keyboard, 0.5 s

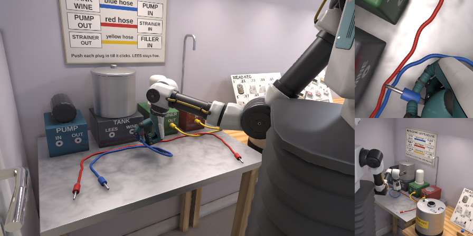R -123 385 753, -76 63 -17, 56 77 32, 4, tips 18 33 106, 18 59 108, 7 45 62, -10 43 56, -22 42 51. Base. Camera 433, 2 35 93, 100 -6 0

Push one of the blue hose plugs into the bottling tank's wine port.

> a2 f3 w3 x4
